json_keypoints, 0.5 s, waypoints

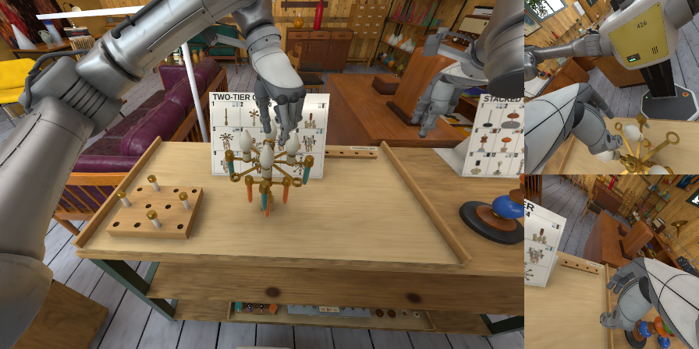R 562 -340 1113, 0 1 -100, 91 -42 0, 46, tips 13 19 134, 25 82 135, 7 82 135, -11 44 71. L 501 -7 1118, 1 0 -100, 80 59 1, 21, tips 14 -25 134, 16 -77 136, 7 -47 80, -11 -43 71. Base. Camera 139 3 1332, 74 3 -67, 4 -100 0
{"right": {"points": [562.3, -340.5, 1232.7, 532.0, -325.8, 1112.9, 592.1, -353.9, 1112.6], "thumb": [13.4, 19.4, 134.3], "index": [25.4, 82.1, 135.2], "middle": [6.9, 81.8, 135.0], "ring": [-10.9, 43.7, 71.0]}, "left": {"points": [498.8, -6.6, 1238.0, 517.2, 5.7, 1118.2, 484.0, -18.8, 1117.7], "thumb": [14.3, -24.6, 134.2], "index": [16.5, -77.1, 135.5], "middle": [7.0, -47.0, 80.1], "ring": [-10.7, -43.5, 71.2]}, "base": [0.0, 0.0, 0.000]}

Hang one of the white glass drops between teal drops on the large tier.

{"right": {"points": [562.1, -341.0, 1232.6, 531.8, -326.3, 1112.8, 591.9, -354.5, 1112.5], "thumb": [13.9, 18.9, 134.6], "index": [25.4, 82.2, 135.2], "ring": [-10.9, 43.3, 70.4]}, "left": {"points": [483.4, 139.8, 1156.5, 499.2, 153.3, 1036.6, 468.3, 126.8, 1036.5], "thumb": [14.4, -24.6, 134.2], "index": [16.4, -76.3, 135.5], "middle": [6.9, -47.2, 80.4], "ring": [-10.7, -43.5, 70.6]}}
